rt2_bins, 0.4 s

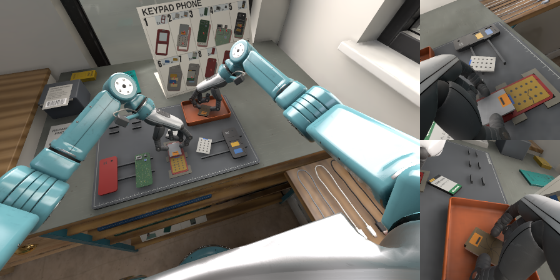R 591 -133 16, -30 17 -94, 49 87 0, 19, tips 17 23 107, 17 70 108, 6 45 63. L 454 3 16, -41 6 -91, -1 100 7, 19, tips 17 -23 107, 17 -69 108, 6 -45 62. Base. Camera 143 -20 479, 56 -16 -81, -28 -96 0

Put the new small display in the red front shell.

0 128 128 129 128 128 128 191 128 123 128 128 133 128 128 128 128 128 128 124 128 129 128 246 128 128 128 128 128 128 128 128 128 128 128 128
